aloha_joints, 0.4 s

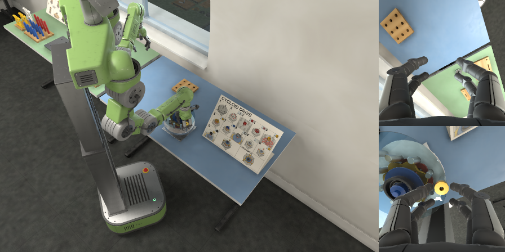R joints -32 -23 63 48 146 106 -98, 396 -2 139, 0 0 -100, 11 -99 0, 32, tips 18 -24 147, 18 24 147, -18 24 146, -18 -24 146. L joints 58 -27 86 57 113 156 51, 282 519 349, 1 0 -100, -100 6 -1, 56, tips 19 36 146, 18 -36 146, -18 -36 146, -18 36 146. Torso joints 848. Base. Camera 17 -1002 1462, 24 58 -78, 94 -34 4
[1.016, -0.470, 1.509, 0.988, 1.976, 2.726, 0.891, 0.44, 0.019, 0.036, 0.146, 0.018, -0.036, 0.146, -0.018, -0.036, 0.146, -0.018, 0.036, 0.146, -0.554, -0.404, 1.092, 0.835, 2.555, 1.849, -1.709, 0.25, 0.018, -0.024, 0.147, 0.018, 0.024, 0.147, -0.018, 0.024, 0.146, -0.018, -0.024, 0.146, 0.848, 0.000, 0.000, 0.000]

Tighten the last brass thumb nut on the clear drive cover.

[1.016, -0.470, 1.510, 0.988, 1.976, 2.726, 0.891, 0.45, 0.019, 0.036, 0.146, 0.018, -0.036, 0.146, -0.018, -0.036, 0.146, -0.018, 0.036, 0.146, -0.555, -0.407, 1.083, 0.850, 2.561, 1.852, -1.630, 0.06, 0.018, -0.018, 0.146, 0.018, 0.017, 0.146, -0.018, 0.017, 0.145, -0.018, -0.017, 0.145, 0.847, 0.000, 0.000, 0.000]
